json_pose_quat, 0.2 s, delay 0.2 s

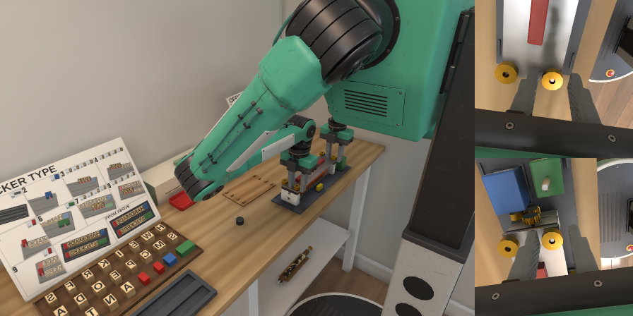R 292 -285 89, 0 -1 -100, -100 0 0, 33. L 291 -34 91, 0 -1 -100, -100 -1 0, 33. Base. Camera -171 723 694, 61 -63 -49, -74 -67 -5
{"right": {"position": [0.292, -0.285, 0.089], "rotation": [0.003, 0.706, -0.708, 0.004], "gripper": 0.033}, "left": {"position": [0.291, -0.034, 0.091], "rotation": [0.003, 0.711, -0.703, 0.000], "gripper": 0.033}, "base": [0.000, 0.000, 0.000]}

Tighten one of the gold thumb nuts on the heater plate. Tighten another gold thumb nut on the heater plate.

{"right": {"position": [0.293, -0.284, 0.088], "rotation": [0.000, 0.947, -0.320, 0.002]}, "left": {"position": [0.291, -0.034, 0.090], "rotation": [0.000, 0.948, -0.319, 0.002]}}
